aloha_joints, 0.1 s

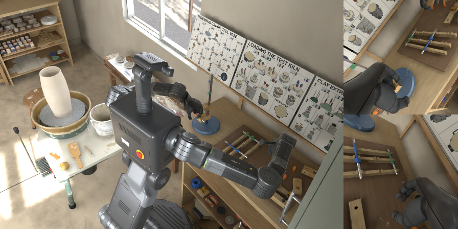R joints 60 71 -69 87 94 -50 -28, 486 -414 107, -2 -7 -100, 80 59 -6, 28, tips 15 25 125, 24 68 125, 7 68 125, -10 40 66, -21 39 60. L joints 59 29 -65 128 42 -94 51, 367 25 177, -1 6 -100, -86 52 4, 15, tips 15 -25 125, 16 -68 125, 6 -43 74, -10 -40 66, -21 -39 60. Torso joints 380. Base. Camera -613 -738 1315, 54 51 -67, 69 -72 0
[1.024, 0.498, -1.133, 2.241, 0.732, -1.648, 0.886, 0.16, 0.015, -0.025, 0.125, 0.016, -0.068, 0.125, 0.006, -0.043, 0.074, -0.010, -0.040, 0.066, -0.021, -0.039, 0.060, 1.048, 1.246, -1.208, 1.521, 1.637, -0.874, -0.492, 0.29, 0.015, 0.025, 0.125, 0.024, 0.068, 0.125, 0.007, 0.068, 0.125, -0.010, 0.040, 0.066, -0.021, 0.039, 0.060, 0.380, 0.000, 0.000, 0.000]

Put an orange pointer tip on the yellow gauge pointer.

[1.020, 0.494, -1.138, 2.241, 0.726, -1.647, 0.888, 0.16, 0.015, -0.025, 0.125, 0.015, -0.068, 0.125, 0.006, -0.043, 0.074, -0.010, -0.041, 0.065, -0.021, -0.039, 0.060, 0.972, 1.288, -1.161, 1.408, 1.808, -0.847, -0.860, 0.29, 0.015, 0.025, 0.125, 0.024, 0.068, 0.125, 0.007, 0.069, 0.125, -0.010, 0.040, 0.066, -0.021, 0.039, 0.059, 0.380, 0.000, 0.000, 0.000]
